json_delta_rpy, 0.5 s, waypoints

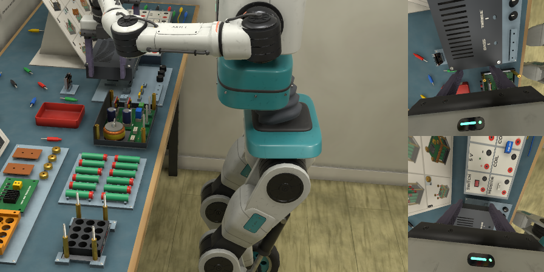R 438 -340 105, 0 -1 -100, -100 6 0, 81. L 453 -107 90, -1 2 -100, -100 6 1, 80. Base. Camera 178 1660 984, -1 -85 -53, -100 -1 4

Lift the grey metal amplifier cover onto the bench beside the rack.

{"right": {"position": {"x": 0.2, "y": 4.9, "z": -11.1}, "rotation": {"roll": 0.9, "pitch": -0.1, "yaw": 0.5}}, "left": {"position": {"x": -0.1, "y": -9.2, "z": -11.4}, "rotation": {"roll": -1.4, "pitch": -0.4, "yaw": 0.4}}, "base": {"forward": -0.3, "left": 0.0, "turn_left": 0.0}}
